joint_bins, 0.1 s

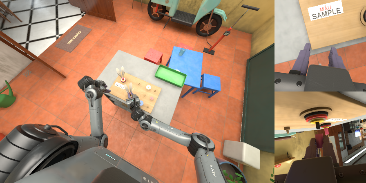R joints 44 12 -104 96 26 -44 -130, 410 189 75, 63 63 -46, -71 71 0, 15. L joints -6 -12 28 127 31 -106 -83, 357 368 92, 31 -14 -94, -40 -91 0, 42. Torso joints 402. Camera 210 25 769, 32 16 -93, 45 -90 0

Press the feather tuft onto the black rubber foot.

128 128 128 127 128 129 128 1 128 128 128 128 128 128 128 114 128
